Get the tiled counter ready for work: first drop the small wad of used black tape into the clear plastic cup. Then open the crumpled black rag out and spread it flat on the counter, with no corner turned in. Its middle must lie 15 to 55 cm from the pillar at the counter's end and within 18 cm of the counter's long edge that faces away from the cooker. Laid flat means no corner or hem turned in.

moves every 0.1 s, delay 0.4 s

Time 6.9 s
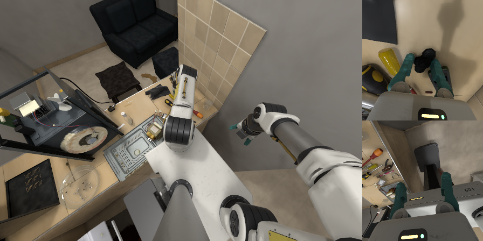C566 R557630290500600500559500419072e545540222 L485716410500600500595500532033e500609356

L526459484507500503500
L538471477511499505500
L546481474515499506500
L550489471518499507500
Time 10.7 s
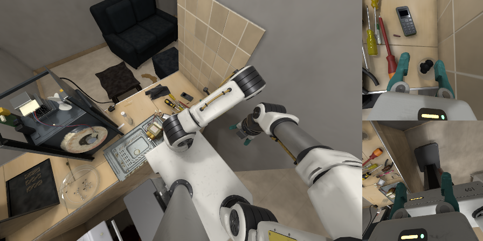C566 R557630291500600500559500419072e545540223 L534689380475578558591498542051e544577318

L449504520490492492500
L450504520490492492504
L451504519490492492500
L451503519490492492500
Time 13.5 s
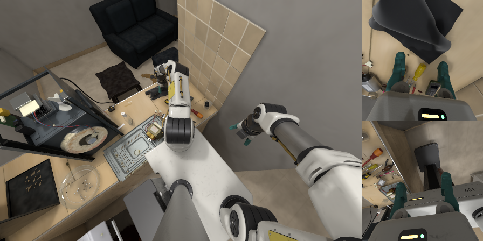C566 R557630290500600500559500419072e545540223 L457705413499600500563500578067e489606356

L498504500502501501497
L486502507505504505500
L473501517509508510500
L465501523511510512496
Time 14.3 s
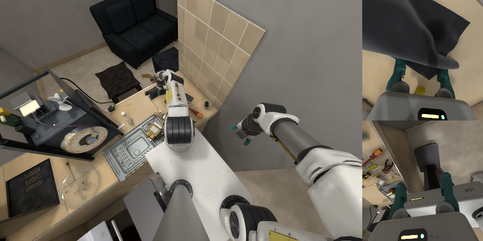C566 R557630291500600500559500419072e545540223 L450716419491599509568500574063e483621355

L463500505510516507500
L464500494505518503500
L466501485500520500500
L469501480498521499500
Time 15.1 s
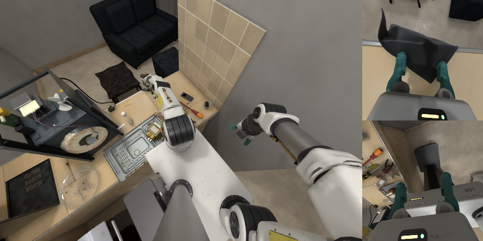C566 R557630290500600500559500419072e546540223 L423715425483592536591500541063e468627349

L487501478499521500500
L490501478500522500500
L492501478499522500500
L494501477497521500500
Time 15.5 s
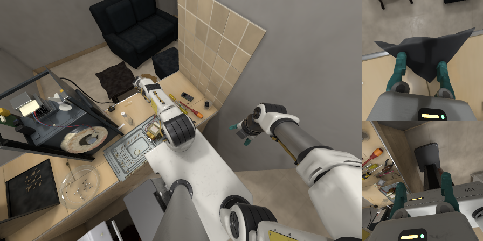C566 R557630290500600500559500419072e546540223 L414716417493593537598500518063e458626345

L496502477495520501500
L500502475492520502500
L504503472490519503500
L510503469489518505500e505476513
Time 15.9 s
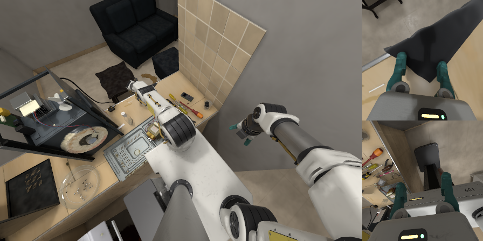C566 R557630290500600500559500419072e546540223 L409716409505593535599500485063e452626341

L514503466487516506500
L517504463485513507500
L518504461485508508500
L518503459488501506500
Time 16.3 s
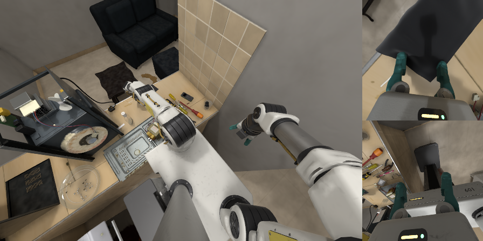C566 R557630290500600500559500419072e546540223 L409716400510597524592501461063e450624340

L517503461492495504500
L511503473495495502500
hold
hold
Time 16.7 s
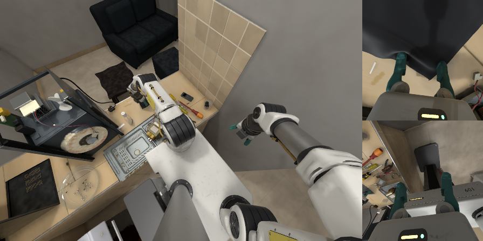C566 R557630290500600500559500419072e546540223 L414716388504600508585500448063e455611346

hold
L501489498500500500500
L501475498500499500504
L504459500500496500500
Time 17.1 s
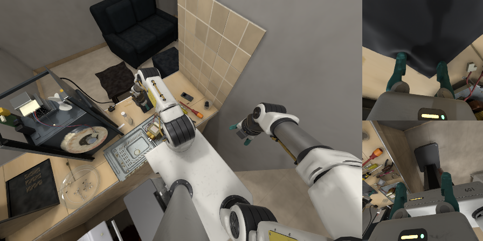C566 R557630291500600500559500419072e545540223 L418716378500600501588500452063e458604348

L509453499500492500506
L514449500500489500500
L516447501500488500508e525461498
L516447502499487499500
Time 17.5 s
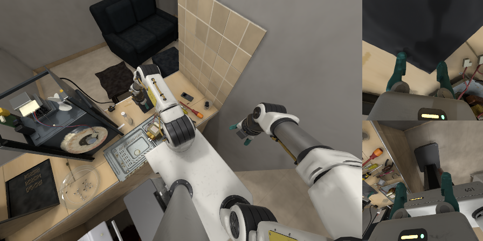C566 R557630290500600500559500419072e546540222 L418712377500600501588500452063e459600347

L516448503499486499500
L516448502499486499500
L516450502499487500500
L511466500499492500500
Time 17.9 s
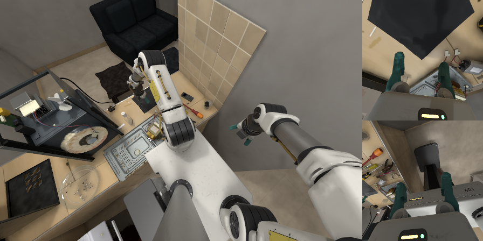C566 R557630290500600500559500419072e546540223 L423690378499600501594501466071e466583347

hold
L501497499500499499500
hold
hold
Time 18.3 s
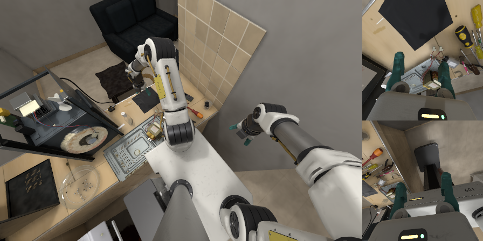C566 R557630290500600500559500419072e546540223 L429671379499600501599501483071e476570343

hold
hold
hold
hold
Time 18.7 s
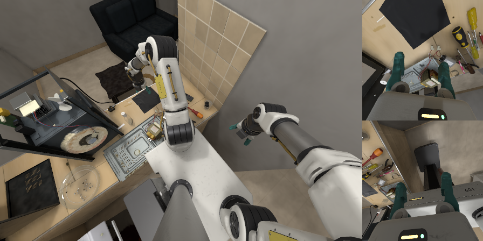C566 R557630290500600500559500419072e546540223 L429670379500600501599500485071e477568342

hold
hold
hold
hold
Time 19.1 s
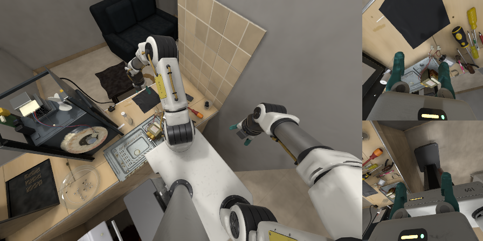C566 R557630290500600500559500419072e546540223 L429670379500600501599500485071e477568342

hold
hold
hold
hold
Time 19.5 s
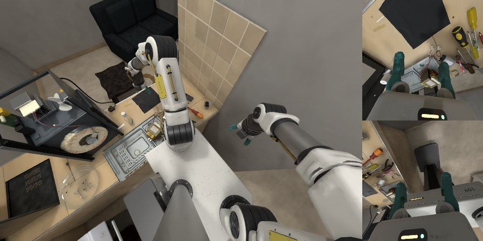C566 R557630290500600500559500419072e546540222 L429670379500600500599500485071e477568342

hold
hold
hold
hold
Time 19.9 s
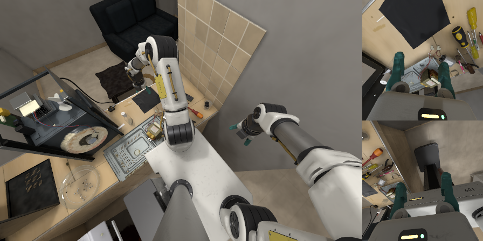C566 R557630290500600500559500419072e546540223 L429670379500600500599500485071e477568342

done
